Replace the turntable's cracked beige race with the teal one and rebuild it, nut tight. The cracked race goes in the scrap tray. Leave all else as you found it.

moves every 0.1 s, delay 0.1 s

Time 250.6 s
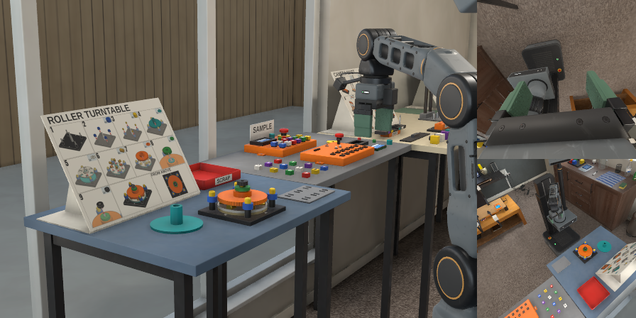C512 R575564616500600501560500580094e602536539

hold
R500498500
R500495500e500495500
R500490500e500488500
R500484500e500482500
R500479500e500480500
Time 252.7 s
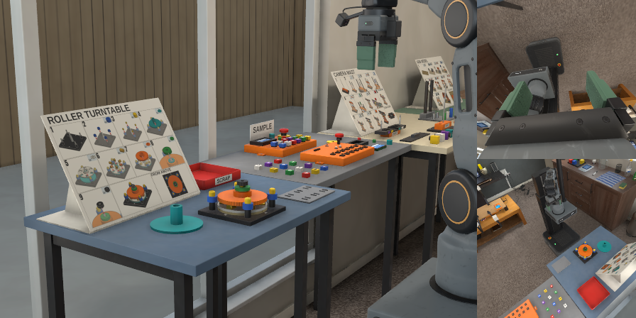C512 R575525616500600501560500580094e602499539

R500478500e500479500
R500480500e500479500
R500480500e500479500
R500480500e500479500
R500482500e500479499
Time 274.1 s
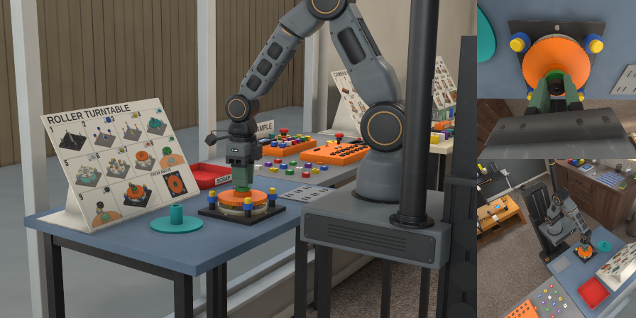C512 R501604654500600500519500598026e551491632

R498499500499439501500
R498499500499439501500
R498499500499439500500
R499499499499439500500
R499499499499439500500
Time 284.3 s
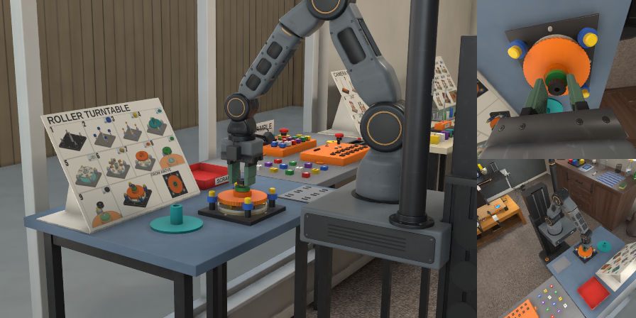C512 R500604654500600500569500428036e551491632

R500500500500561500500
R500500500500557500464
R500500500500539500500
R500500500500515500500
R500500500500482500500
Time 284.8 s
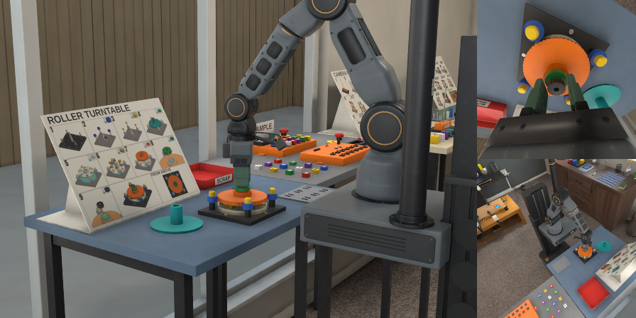C512 R500604654500600500487500401036e551491632

R500500500500455500500
R500500500500441500500
R500500500500439500500
R500500501499439500500
R500500501499439500500
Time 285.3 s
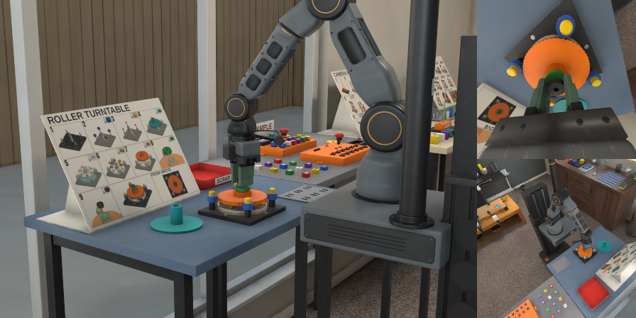C512 R500604654500600500567500425026e551491632

R500500501499439500500
R500500501500439500500
R500500501500439500500
R499500501499439500500
R499500501499439500500
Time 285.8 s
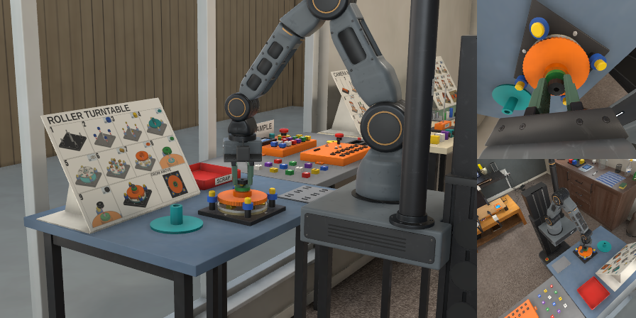C512 R501604654500600501596500526026e551490632

R499500501500439500500
R499500501500439500500
R499500501499439500500
R499500501499439501500
R499500500499439501500
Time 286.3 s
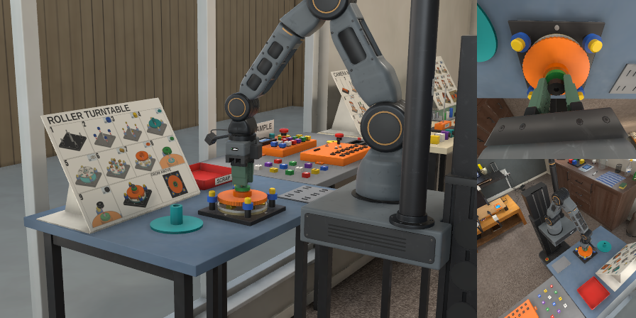C512 R501604654500600500520500598026e551490632

R499500500499439500500
R499500500499439500500
R499500500499439500500
R499500500499439500500
R499500500499439500500
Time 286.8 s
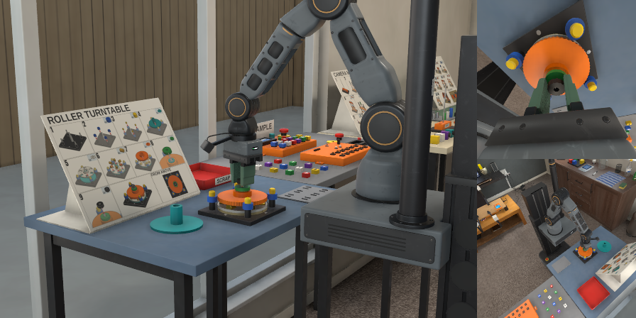C512 R501604655500600500421499561026e552490632

R499499500499439500500
R499499500499439500500
R500499500499439500500
R500499500500439500500
R500499500500443500510
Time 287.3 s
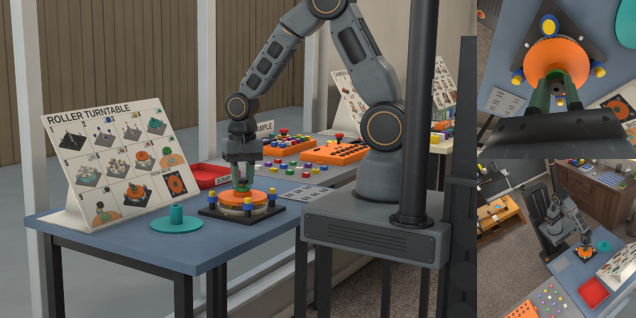C512 R501604655500600500410500457026e551490632

R500500500500464500500
R500500500500486500500
hold
hold
hold
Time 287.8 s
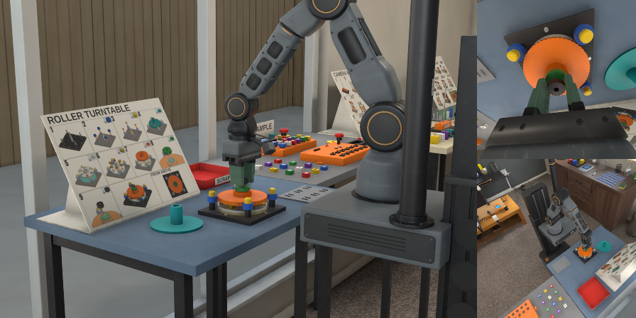C512 R500603654500600500437500422036e551490632

hold
hold
R500500499500523499500
R500500499500546499500
R500500500500556500500
R500500500500556500500
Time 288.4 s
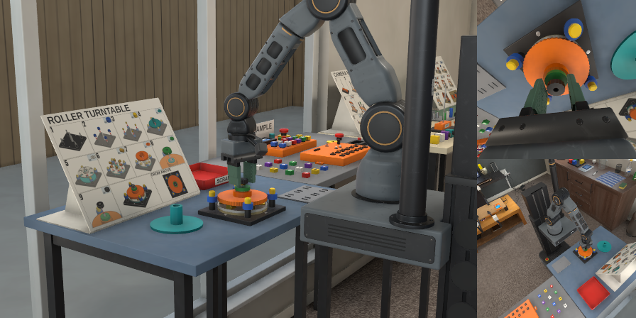C512 R500603654500600500411500455036e551490632

R500499500500556500500
R500500500501556500500
R500500500501557500500
R500500500500557500500
R500500500500556500500
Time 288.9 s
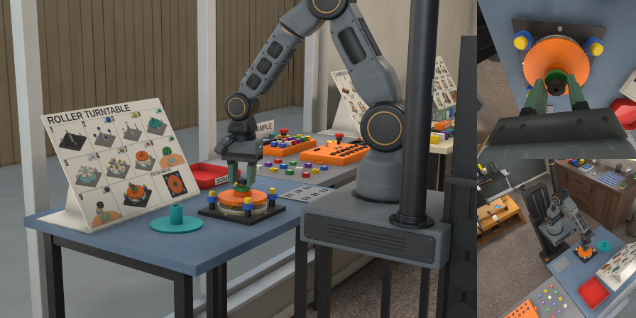C512 R500603654500600500415500553036e552490632

R500500500500556500500
R500500500500557500500
R500500500500557500500
R500500501500556500500
R500500500500556499500
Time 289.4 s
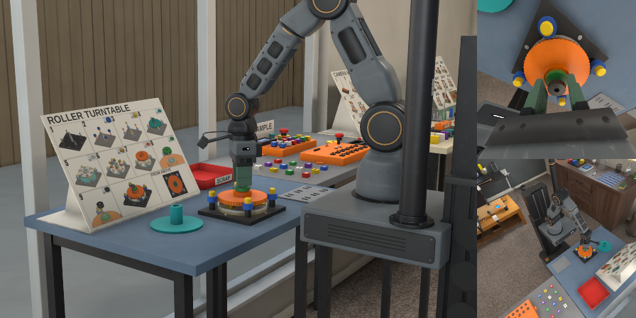C512 R500603654499600500502500600036e552490632

R500500500500557499500
R500500500501557500500
R500500500501556500500
R500500500500553500464
R500500500500537500500
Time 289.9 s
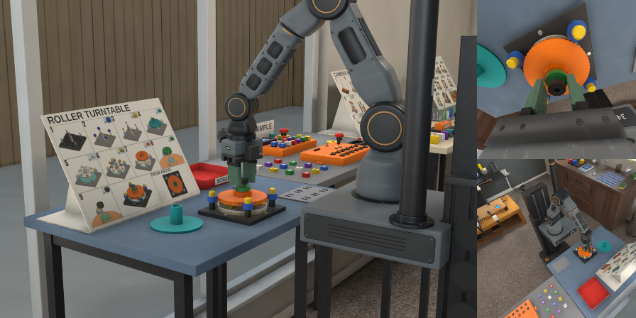C512 R500603654500600501586500551036e551490632

R500500500500515500500
R500499500500483500500
R500499500500458500500
R499499500500446500500
R499499500499444500500
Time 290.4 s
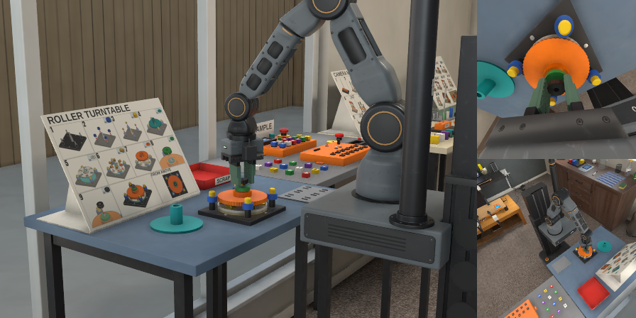C512 R501603654500600501578500563027e551490632

R499498500499444500500
R499498500499444501500
R499498500499444501500
R499498500499445501500
R499498500499445500500
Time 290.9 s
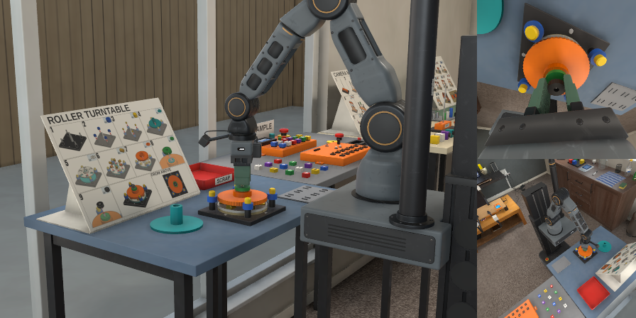C512 R501603654500600500487500599027e552490632

R499497500499444500500
R499497500499444500500
R499497500499444500500
R499497500499444500500
R499497500499445500500
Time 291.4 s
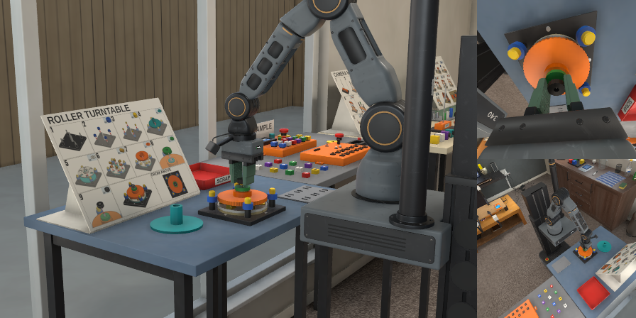C512 R501603654500600500409500541027e552490632

R500498500499445500500
R500499500499444500500
R500499500500444500500
R500499500500447500500
R500500500500461500500
